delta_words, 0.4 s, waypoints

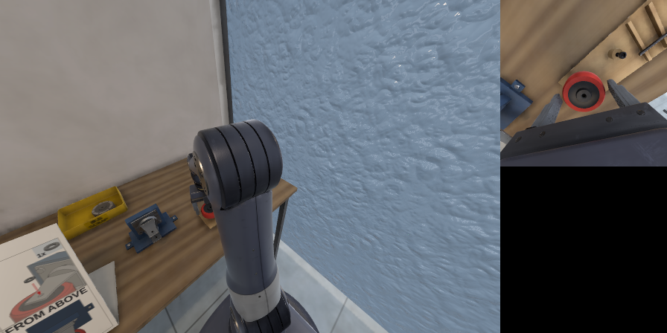R -157 532 425, -1 100 0, 94 1 33, 89. Base. Camera 585, 0 61 79, 100 0 0

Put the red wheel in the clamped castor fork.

R down 8 tipaway 0 B500500500
